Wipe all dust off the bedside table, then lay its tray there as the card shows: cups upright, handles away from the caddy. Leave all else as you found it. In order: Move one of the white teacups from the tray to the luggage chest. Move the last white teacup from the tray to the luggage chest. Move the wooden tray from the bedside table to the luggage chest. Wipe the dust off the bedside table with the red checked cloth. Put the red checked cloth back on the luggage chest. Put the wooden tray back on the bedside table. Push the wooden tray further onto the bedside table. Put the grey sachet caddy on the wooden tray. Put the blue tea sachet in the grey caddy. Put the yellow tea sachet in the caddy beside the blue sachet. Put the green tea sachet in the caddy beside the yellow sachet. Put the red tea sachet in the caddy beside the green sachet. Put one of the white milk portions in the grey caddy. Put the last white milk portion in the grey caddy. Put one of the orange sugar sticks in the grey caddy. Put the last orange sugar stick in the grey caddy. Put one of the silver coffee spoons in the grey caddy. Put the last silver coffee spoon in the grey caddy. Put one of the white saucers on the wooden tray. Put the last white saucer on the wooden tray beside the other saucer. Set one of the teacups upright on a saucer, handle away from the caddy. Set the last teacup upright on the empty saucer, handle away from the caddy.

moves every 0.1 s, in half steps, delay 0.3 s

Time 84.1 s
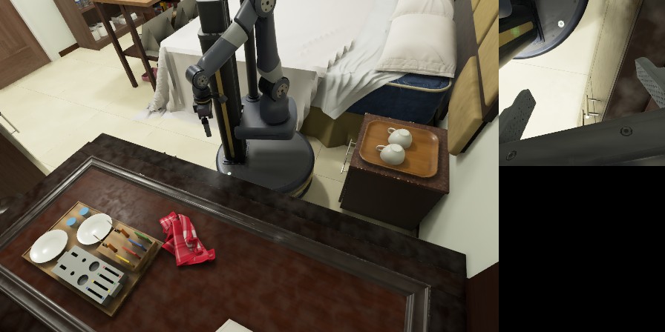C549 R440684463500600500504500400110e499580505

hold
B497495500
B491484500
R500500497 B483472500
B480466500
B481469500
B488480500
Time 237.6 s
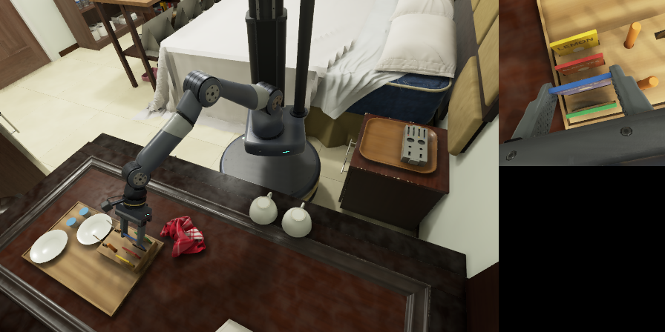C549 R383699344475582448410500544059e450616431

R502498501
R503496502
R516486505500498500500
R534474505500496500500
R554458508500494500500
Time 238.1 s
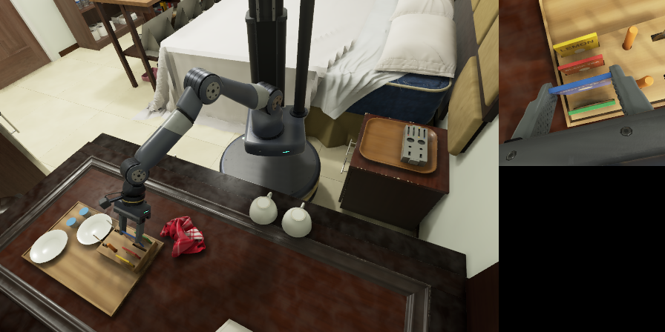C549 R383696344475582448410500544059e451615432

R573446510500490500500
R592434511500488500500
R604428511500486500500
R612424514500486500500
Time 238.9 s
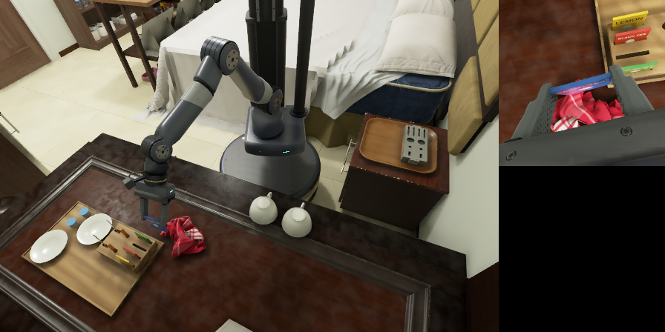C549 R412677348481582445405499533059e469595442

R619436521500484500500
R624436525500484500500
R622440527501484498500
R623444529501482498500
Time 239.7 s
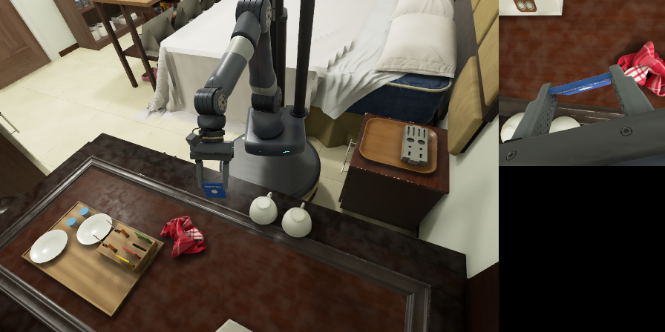C549 R463649358494582443400499510059e495579468

R625464543500482500500
R628470543501482498500
R632476544500482497500
R631480548501482498500
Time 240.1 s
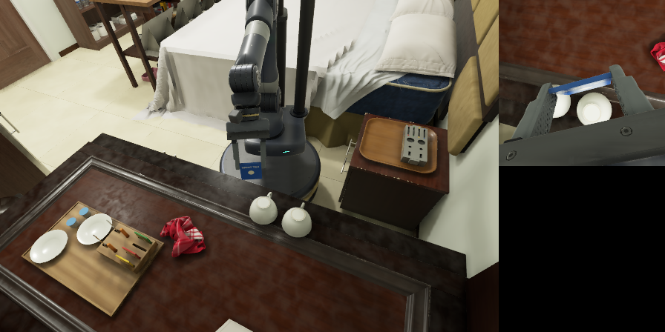C549 R493639368502582442400499495059e502577486

R627484550501480498500
R627486550501480498500
R626490552501482498500
R626496555501480498500
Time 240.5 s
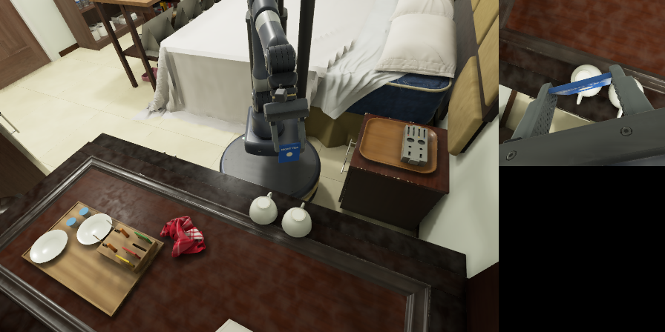C549 R517635377508582443401499484059e501577493

R627504557501480498500
R627510557501480498500
R627514557501482498500
R624518558500482497500
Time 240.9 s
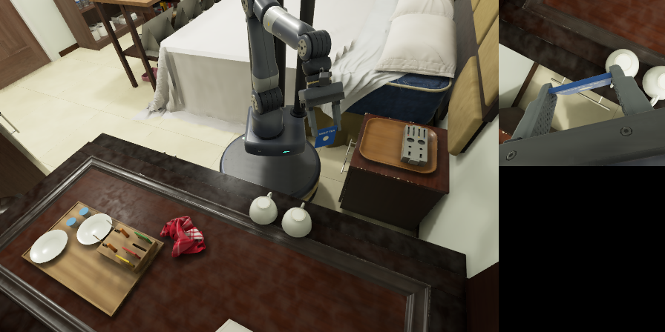C549 R544633389516582445404499470059e497577496

R624522558500480497500
R619526561501480498500
R616530565501482498500
R612534567501482498500
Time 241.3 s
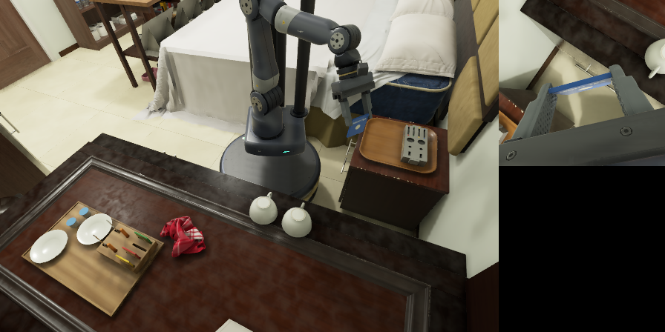C549 R571636402523582448409499458059e497577491

R613538569501482498500
R612544571501482498500
R610550570500482500500
R607554570500482500500
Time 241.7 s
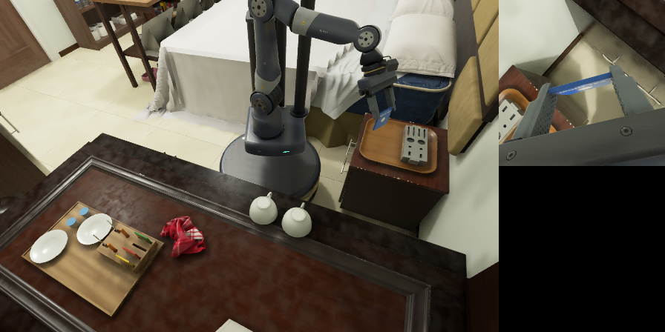C549 R596642416530582451416500446059e505577484

R603554570501482498500
R602558574501482498500
R602564577501482498500
R598568576501484498500
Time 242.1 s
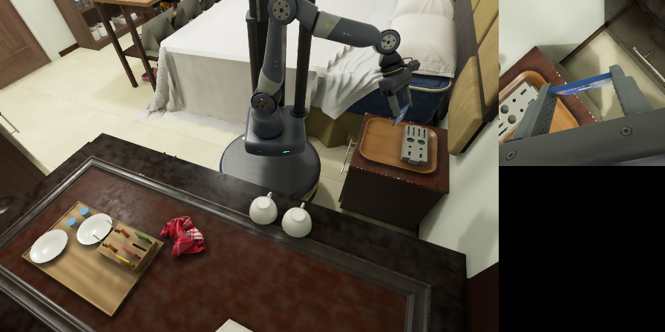C549 R619653431536582456423499436059e520579481

R595568574501484498500
R592570574501484498500
R589572572500484497500
R587576570498484499500
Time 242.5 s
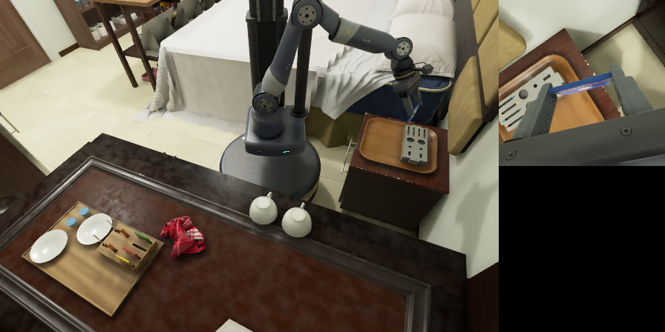C549 R640666447541582461432500427059e538585481

R584578571501484498500
R585584574501486498500
R585584574501486498500
R584584575500486500500
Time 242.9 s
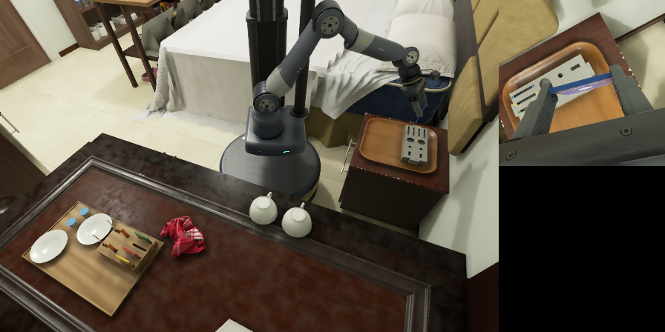C549 R659681463546582466440499420059e557595485

R579584572500486500500
R574584571500486497500
R568584566500486497500
R554580551501488498500
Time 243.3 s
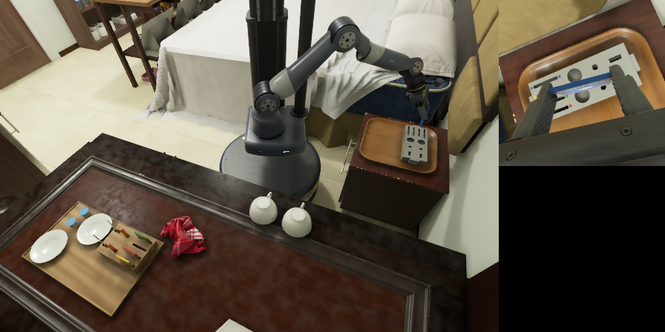C549 R679702482549582471450499413059e577617493

R539576534501492498500
R521558518
R507544508
R501520498
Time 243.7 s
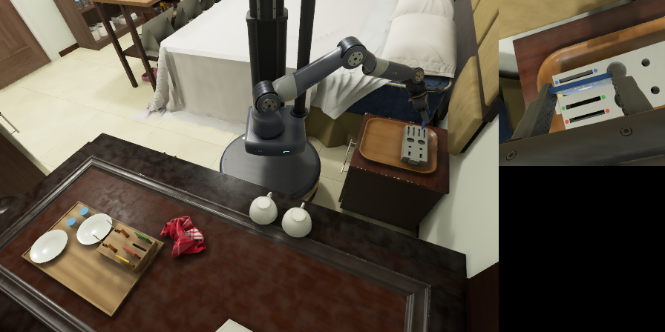C549 R691717494551582475457499410059e585633498

hold
hold
hold
hold
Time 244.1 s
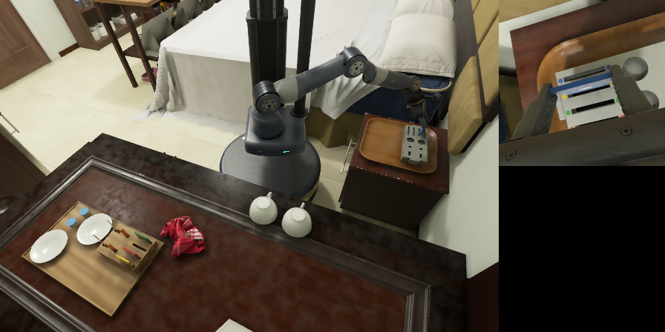C549 R694727496552582476459500409059e588642499

hold
R496500499
hold
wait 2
R510496497
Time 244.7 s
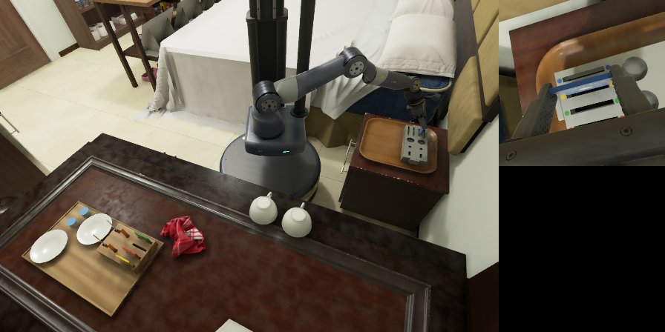C549 R694727496552582476459500409059e588642499

R519498494498498499500
R523500492500498497500
R522500494
R512502497
R504504498
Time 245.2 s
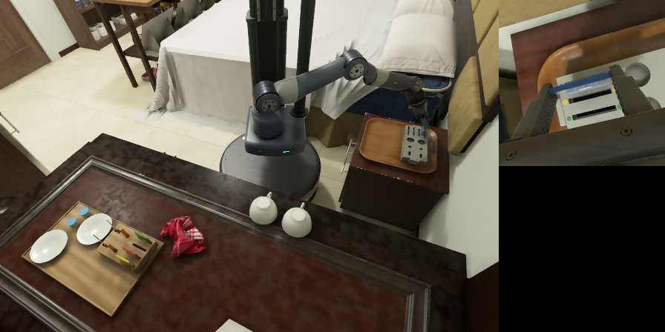C549 R697727495553582476460500409059e589644499

R500504500
hold
hold
hold
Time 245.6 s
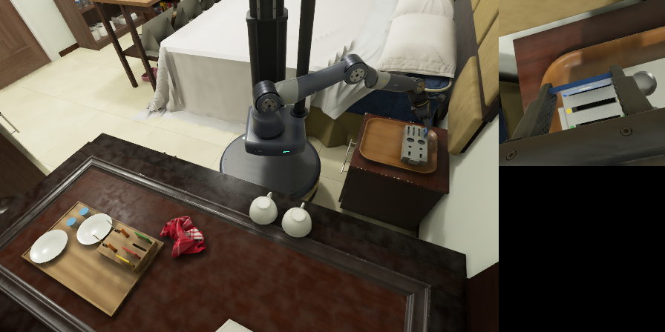C549 R699728495553581477460500408059e590648498

R497498498
hold
hold
R500500500
R500508500
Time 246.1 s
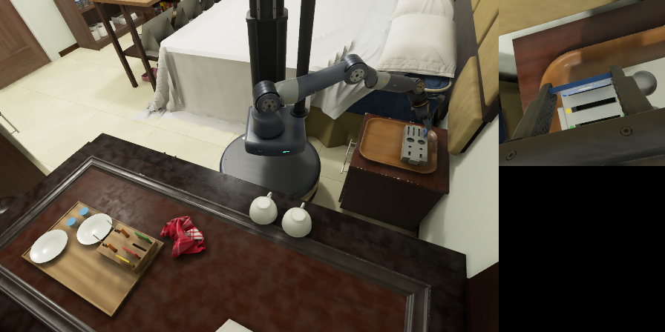C549 R699729495553581477460500408059e590649498

R500514500
R500510500
hold
hold
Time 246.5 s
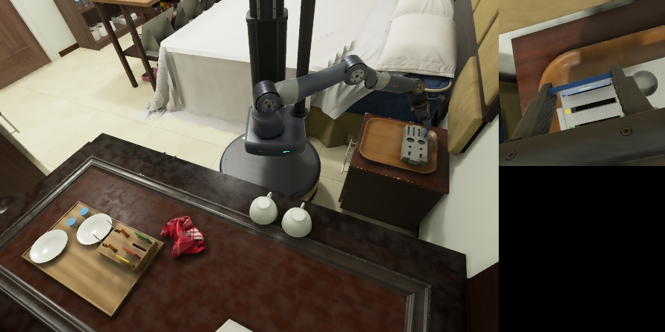C549 R699730495553581477460500408059e590649498

hold
R497510498500498500500
R497522498
R497528498
R497522498
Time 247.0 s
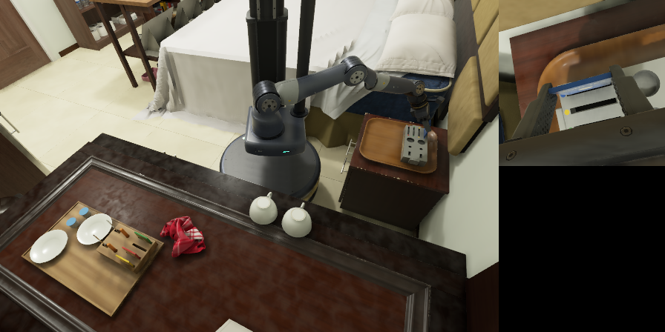C549 R699732495554581477460500408059e591651498

R498512499
R498506499502500501515
R498502499500500500513
hold
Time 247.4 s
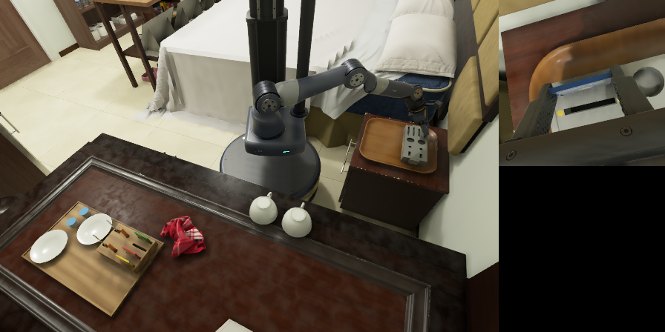C549 R699737494554581477461500408059e591653498

R500498500
hold
hold
hold
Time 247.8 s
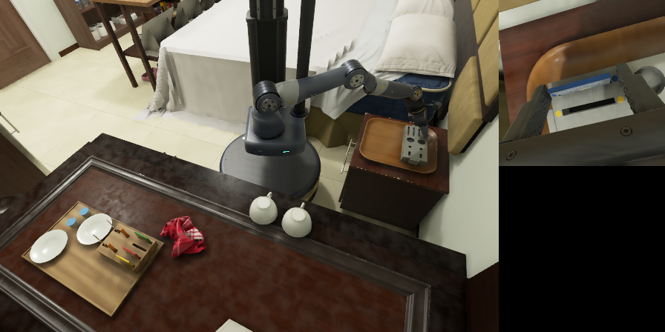C549 R699737494553581477461500408072e591654498

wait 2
R498480499
R497460498
R487444488500502500500
R473438470502504501500
R449436444502510501500
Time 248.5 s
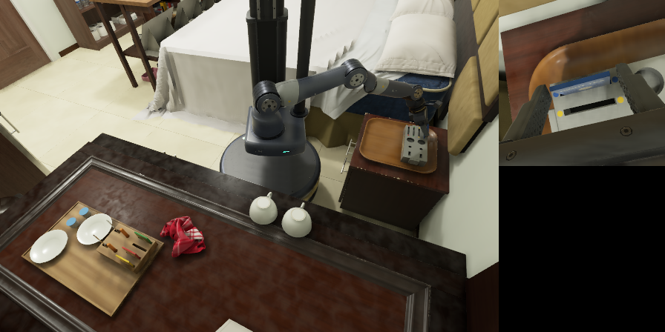C549 R699735494554581477461500408072e591653498

R425446424500514500500
R409454414500516500500
R403458410500516500500
R400462410499516502500
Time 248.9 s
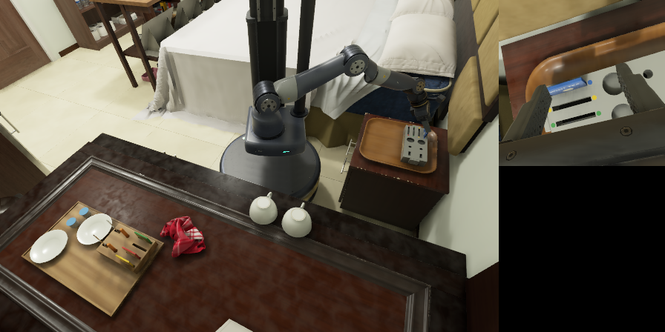C549 R691722486552582475456500410072e587637495

R399464412500518503500
R397464410502518501500
R398466413500516500500
R395466414499518502500
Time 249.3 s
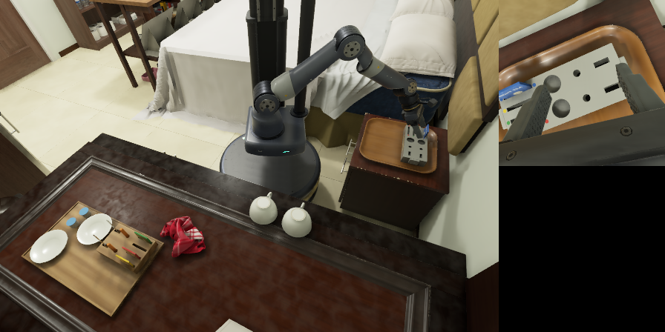C549 R671714466549581469446500416072e577616487

R394466415499518502500
R395470416499518502500
R392472417500518500500
R392474417500518500500
